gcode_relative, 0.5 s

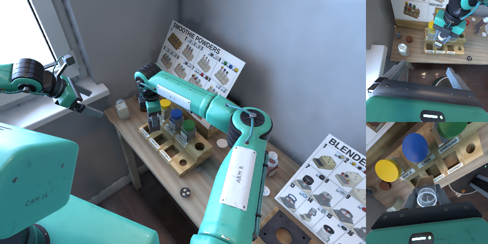R 603 100 938, 0 0 -100, -79 -61 0, 46. L 490 261 1067, 50 -37 -79, -60 -80 0, 110. Base. Camera 64 -219 1624, 62 22 -75, 36 -93 2

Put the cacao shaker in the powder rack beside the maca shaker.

T1 G91 G1 X17.3 Y27.0 Z-2.2 A0.0 B0.0 C17.0 S39.7
